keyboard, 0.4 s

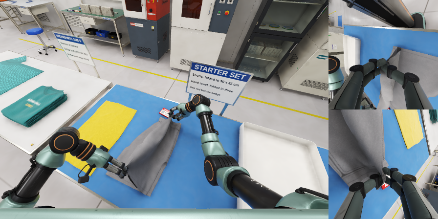R 52 644 484, -58 78 22, -54 -57 62, 0, tips 0 -6 146, 12 5 147, -12 5 148. L -164 532 118, 61 76 -25, -74 65 18, 0, tips 0 4 142, 12 -2 143, -12 -7 145. Base. Head 0 50. Camera 756, 0 77 64, 100 0 0

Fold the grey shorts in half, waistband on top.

R> a12 f12 w6 k1 q2 l2 L> a34 f26 w13 i3 e3 j5
